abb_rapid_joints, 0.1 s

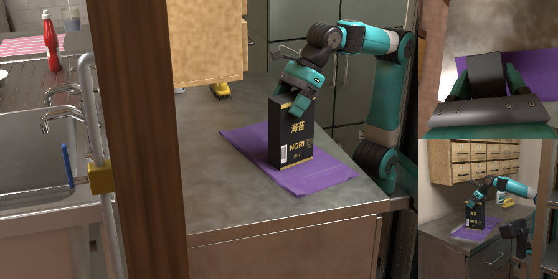R joints -29 -12 93 15 63 -4, 572 43 164, 56 18 -80, 31 -95 0, 64. Torso joints 328. Camera 995 1170 690, -17 -87 -46, -97 22 -5
MoveAbsJ [-29.1,-12.2,92.6,14.8,63.0,-4.2], vmax, fine, tool0;
g_MoveTo 64.0;
Set_torso [328.0];

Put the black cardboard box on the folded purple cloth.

MoveAbsJ [-29.1,-12.2,92.7,14.8,63.0,-4.2], vmax, fine, tool0;
g_MoveTo 73.5;
